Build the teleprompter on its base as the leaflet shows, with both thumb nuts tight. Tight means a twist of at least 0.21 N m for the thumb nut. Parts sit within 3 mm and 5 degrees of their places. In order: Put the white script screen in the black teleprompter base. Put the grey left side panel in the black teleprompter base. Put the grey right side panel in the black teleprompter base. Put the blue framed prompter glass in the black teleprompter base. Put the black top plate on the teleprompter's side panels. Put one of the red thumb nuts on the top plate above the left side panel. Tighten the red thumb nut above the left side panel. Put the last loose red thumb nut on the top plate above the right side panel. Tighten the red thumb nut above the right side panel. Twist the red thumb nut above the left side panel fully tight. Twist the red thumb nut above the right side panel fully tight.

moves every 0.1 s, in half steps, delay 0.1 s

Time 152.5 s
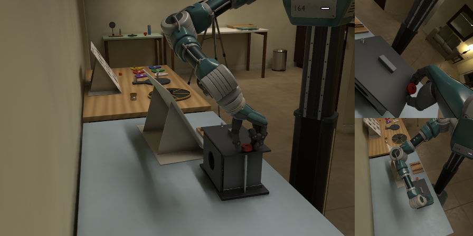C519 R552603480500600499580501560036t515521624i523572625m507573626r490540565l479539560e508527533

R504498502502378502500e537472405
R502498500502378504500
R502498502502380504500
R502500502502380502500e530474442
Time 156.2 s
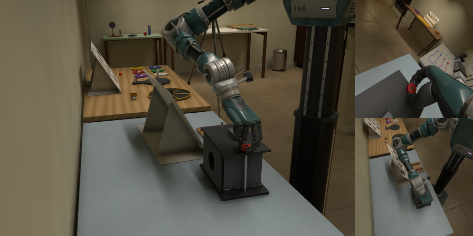C519 R552603481501600501543500410022t516529624i523566625m507564625r490543556l478542551e509537575

R500504500498602504500
R500504502498612502500
R500504502498620502500
R500504500500622504500
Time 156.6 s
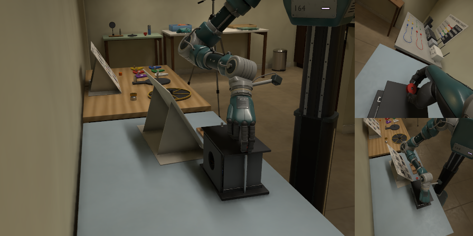C519 R552603481501600500469500405022t516528624i523566625m506564625r490543556l478542551e526554580

R500504500500622504500
R500504500500622502500
R500504502502622502500e629556426
R502504502502614502500t500518495m500494498
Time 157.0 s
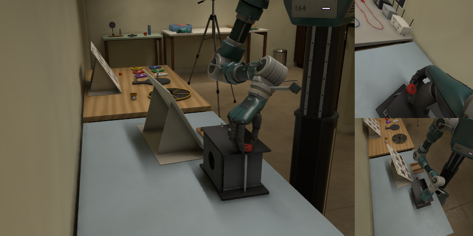C519 R552603481501600499408501461022t516527624i523565625m506563625r490543556l478542551e553570570

R502504502502574504500
R502504502502532504500
R500502502502506502500
hold
